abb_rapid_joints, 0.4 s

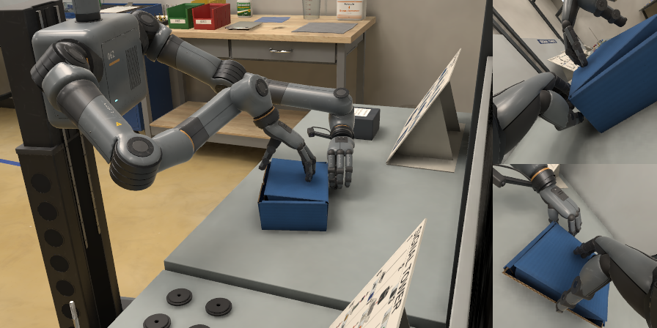R joints 46 39 -58 113 34 -86 67, 545 -33 905, -14 -1 -99, 99 9 -14, 96, tips 17 -11 123, 29 105 124, 6 110 124, -18 107 121. L joints 53 17 -19 38 99 -74 -88, 667 39 835, 3 -50 -87, -6 86 -50, 15, tips 17 -31 123, 25 -64 125, 6 -63 125, -14 -63 121. Torso joints 654. Base. Camera 744 -1263 1477, -22 89 -41, 98 21 -5
T_ROB_R: MoveAbsJ [46.0,39.0,-57.7,113.0,33.5,-86.4,67.2], vmax, fine, tool0;
T_ROB_R: g_MoveTo 96.0;
T_ROB_R: Set_thumb [17.4,-10.8,122.6];
T_ROB_R: Set_index [28.9,104.6,124.0];
T_ROB_R: Set_middle [5.6,109.7,123.9];
T_ROB_R: Set_ring [-17.9,106.5,121.4];
T_ROB_L: MoveAbsJ [53.3,16.7,-19.2,37.5,99.2,-74.2,-87.7], vmax, fine, tool0;
T_ROB_L: g_MoveTo 15.5;
T_ROB_L: Set_thumb [17.0,-31.2,123.5];
T_ROB_L: Set_index [25.0,-63.7,124.9];
T_ROB_L: Set_middle [5.6,-62.6,125.1];
T_ROB_L: Set_ring [-14.0,-62.7,121.0];
Set_torso [653.8];
Set_base [0.0,0.0,0.0];

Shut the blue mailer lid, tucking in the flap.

T_ROB_R: MoveAbsJ [44.5,39.4,-58.7,113.4,31.1,-84.5,67.9], vmax, fine, tool0;
T_ROB_R: Set_thumb [17.2,-12.5,122.3];
T_ROB_R: Set_index [29.0,105.9,123.9];
T_ROB_R: Set_middle [5.6,99.7,125.9];
T_ROB_R: Set_ring [-18.1,105.8,120.6];
T_ROB_L: MoveAbsJ [53.4,16.7,-19.2,37.4,99.2,-74.2,-87.7], vmax, fine, tool0;
T_ROB_L: Set_thumb [16.3,-30.7,124.1];
T_ROB_L: Set_index [25.1,-63.5,124.9];
T_ROB_L: Set_middle [5.6,-62.5,125.1];
T_ROB_L: Set_ring [-14.3,-62.6,121.1];
Set_base [-0.1,0.0,0.0];
